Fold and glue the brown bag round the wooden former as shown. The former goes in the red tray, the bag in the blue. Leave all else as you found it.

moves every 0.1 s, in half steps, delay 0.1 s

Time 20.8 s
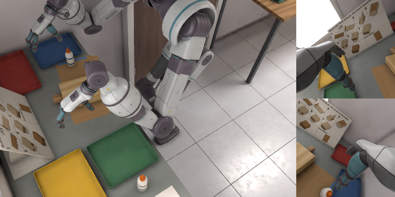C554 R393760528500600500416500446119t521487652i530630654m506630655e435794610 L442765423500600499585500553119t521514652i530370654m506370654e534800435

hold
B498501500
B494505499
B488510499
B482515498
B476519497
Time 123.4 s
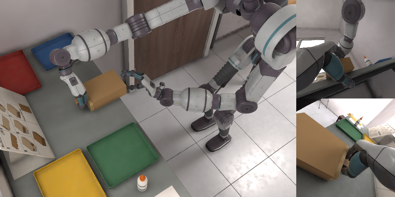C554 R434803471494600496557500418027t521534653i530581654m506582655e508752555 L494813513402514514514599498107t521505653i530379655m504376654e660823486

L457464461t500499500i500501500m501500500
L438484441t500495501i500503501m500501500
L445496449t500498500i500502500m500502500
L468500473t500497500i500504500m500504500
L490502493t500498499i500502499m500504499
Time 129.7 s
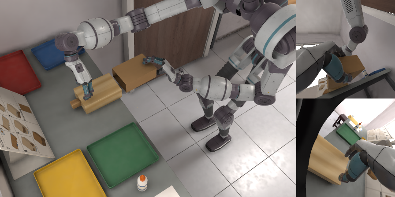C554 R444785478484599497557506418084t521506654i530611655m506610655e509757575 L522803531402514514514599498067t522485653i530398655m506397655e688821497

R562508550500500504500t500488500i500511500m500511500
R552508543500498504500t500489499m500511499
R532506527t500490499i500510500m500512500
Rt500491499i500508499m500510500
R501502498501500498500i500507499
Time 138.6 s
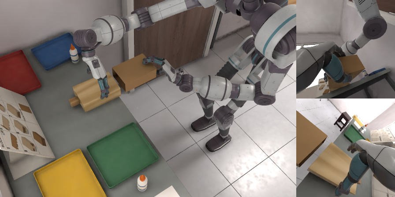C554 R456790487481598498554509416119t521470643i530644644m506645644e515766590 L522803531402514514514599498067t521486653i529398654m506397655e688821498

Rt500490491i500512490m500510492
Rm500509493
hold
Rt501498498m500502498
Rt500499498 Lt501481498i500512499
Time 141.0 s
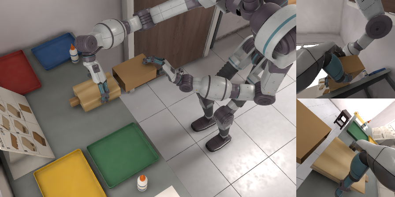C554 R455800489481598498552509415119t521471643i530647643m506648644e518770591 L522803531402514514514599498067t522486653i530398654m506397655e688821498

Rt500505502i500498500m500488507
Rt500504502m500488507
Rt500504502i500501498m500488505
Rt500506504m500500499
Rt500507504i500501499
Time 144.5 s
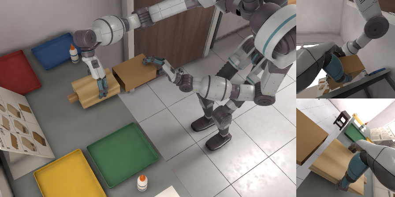C554 R455792489481598498552509415119t523485649i530637647m506636653e516767591 L522803531402514514514599498067t522486653i530398654m506397655e688821497

hold
hold
B502500500
B512501500
B528502500
Ri500492503m500482503 B544503500
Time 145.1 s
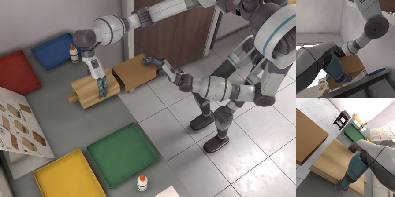C554 R454792489481598498552509415119t522484649i530637647m506636653e514767590 L521802530402514514514599498067t522486653i530398654m506397655e687821495

B554504500
L493504496 B558504500
B556504500
B548503500
Lt502481498m499507498 B535502500
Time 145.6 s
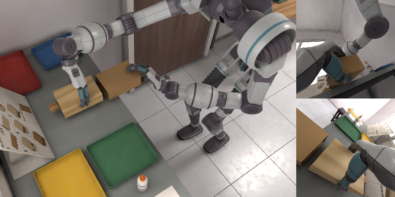C554 R431793474481598499552509415119t521484649i530637647m506636653e492767576 L498803516402514514514599498067t522485653i530398654m506397655e665821481

B519501500
hold
hold
hold
hold
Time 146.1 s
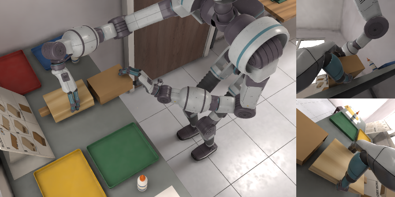C554 R423792469481598499552509415119t521484649i530637647m506636653e484767571 L490803511402514514514599498067t523486653i529398654m505398654e656821476

hold
hold
hold
Lt500481498
hold
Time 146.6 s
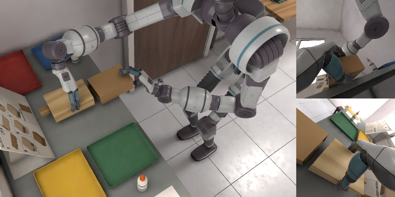C554 R424792469481598499552509415119t521484649i530637647m506636653e484767571 L490803511402514514514599498067t523486653i529398654m505398654e656821476

hold
R494478513501518498500
R485460526501536498500
R470448548501546498500t498513502
R460450563501548498500 L498500499
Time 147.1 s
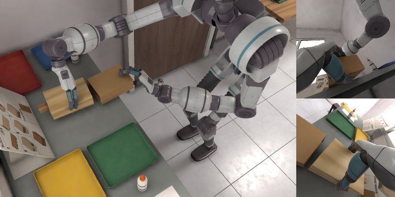C554 R422789471482598502542509410119t521484649i530637647m506636653e484767574 L490803511402514514514599498067t522486653i529398654m505398654e656821476

R443454579503548499500 L483502485
R434458585503546499500 L465506472
R421462588502544501500 L456508463
R416466586502542501500 L459508465
R411472581502542501500 L474510476
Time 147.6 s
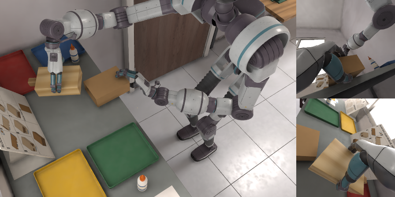C554 R405778494487598511498511401119t522484649i530637647m506636653e484760587 L483804505402514514514599498067t522486653i529398654m505398654e649822471

R406476574502542501500 L489514490t499486499i500509500m501505500
R399480566503542504500 L497512496t500495500i500503500m500502500
R392484556503542504500 Lt501501500i500501500m500501500
R385492544503542504500 Li500501500m500501500
R381500533503542504500 L500504500t500502500i500501500m500501500
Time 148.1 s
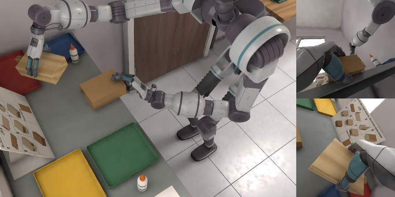C554 R383775511492598516464512407119t522484649i530637648m506636653e480754586 L481806503402514514513599498069t522485653i530396654m505395654e647823470

R379506523502542505500 Lt500502500i500501500m500500499
R379510514503542508500 Lt500504500i500499500m499498500
R386518506503542508500 Lt500507500i500495500m500495500
R396528498500542509500 L504502502t500510500i500491500m500491500
R422538495500540509500 L523500516t500511500i500487500m501487500
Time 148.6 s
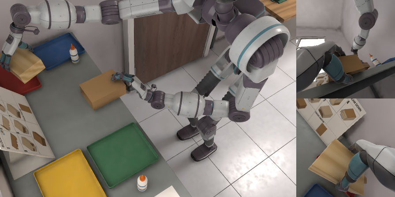C554 R352778518498598519432512428119t522484649i530637647m506636653e471741568 L481806503402514514514599498077t522490653i530392654m505392654e647823471

R449542495502534510500 L543498530t500512500i500488500m500488500
R477546497503520508500 L559496534i500494500m500494500
R494548499 L563492522
R501546498 L562488497
R502536496501500503500i501493502m499481502 L559482471
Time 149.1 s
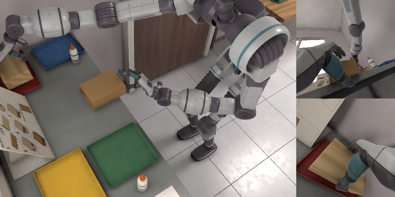C554 R340792518499598519416510446119t522484649i530637647m506636654e469736553 L493806508402514514514599498106t522505653i530379655m506379654e660820474

R500520496 L562474446
R501516498t498510502i500495502m499486502 L567470431
Rt499503501i500498501m500496501 L568468424
Rt500500499i500501500m501501500 L566470423
Rt500500499i500501499 L564468424
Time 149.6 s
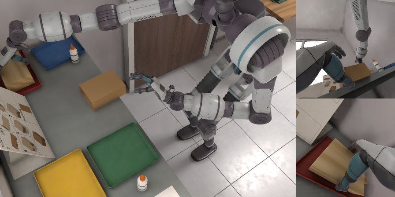C554 R340797518497598518416508446119t522484649i530637647m505636653e470738553 L508800495402515515515599498106t522505653i530379655m506379654e674817463

Rt500500499i500501499m501501499 L559470429
Rt499500500i500501499m500501499 L538480454
Rt497498499i500503498m500503498 L516492481
R501500498t499493496i500509494m500507495
Rt501486492i500513491m500508492
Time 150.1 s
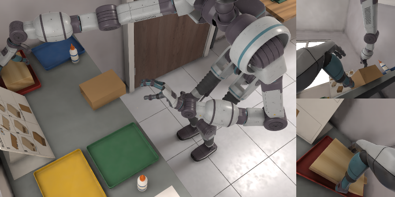C554 R340797518498598518416508446119t522481648i530639646m506638652e470738553 L519794481402515515514599498106t522505653i530379655m505379654e686812452

Rt500483489i500514489m500512489
Rt497486490i500513490m499513488
Rt499492493i500508493 L500500500
hold
R500492500t502498497i500502498m500503497
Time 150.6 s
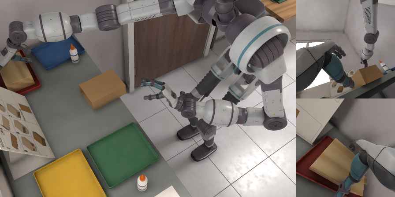C554 R340798518498598519416509446119t520461635i530658632m506654638e470738553 L519794481402514514514599498106t522505653i530379655m505379654e686812453

R500478500t501495495m500505495
R500458500
R500440500t500496497
R516440499500488500500
R547454494500466500500e510532570
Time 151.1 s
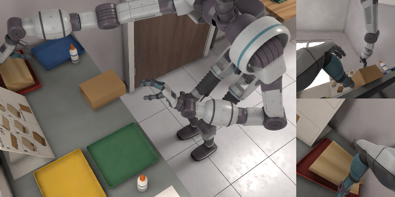C554 R340790518498598519416509446119t521457631i530660630m506660632e469737555 L519794481402514514514599498106t522505653i530379655m505379654e686812453

R580476495499454497500
R606488492499452497500
R619498489498458495500
R622502484498462495500
R619502480499464493500
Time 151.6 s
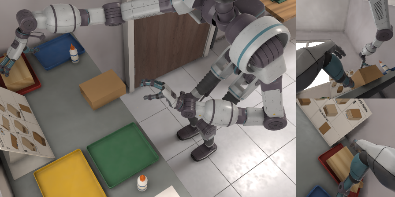C554 R360783515491598518439509421119t521455630i530660630m506661632e477751577 L519794481402514515514599498106t522505653i530379655m505379654e686812452

R620502478499464493500
R620502478497464492500
R620502478497464492500
R618500478500464491500
R617498475500466491500
